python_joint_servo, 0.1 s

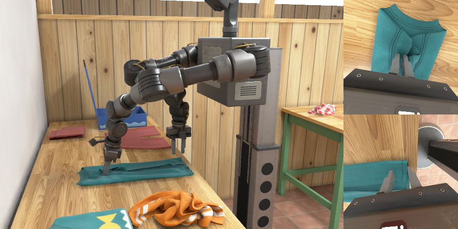R joints 80 -5 -125 130 -69 -31 126, 256 -77 55, 2 1 -100, -99 -12 -2, 37. L joints 80 -5 -121 62 -49 -8 -20, 607 6 26, 26 -8 -96, -2 -100 7, 9. Torso joints 815. Base. Camera 675 1298 590, -26 -93 -24, -96 27 0
right.servo_j([1.403, -0.086, -2.189, 2.277, -1.204, -0.534, 2.205])
right.gripper.move(0.037)
left.servo_j([1.401, -0.079, -2.119, 1.078, -0.860, -0.131, -0.356])
left.gripper.move(0.009)
torso.move(0.815)
base.move(0.000, 0.000, 0.000)

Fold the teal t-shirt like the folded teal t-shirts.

right.servo_j([1.404, -0.051, -2.180, 2.261, -1.188, -0.512, 2.226])
right.gripper.move(0.040)
left.servo_j([1.391, -0.108, -2.108, 1.049, -0.853, -0.130, -0.353])
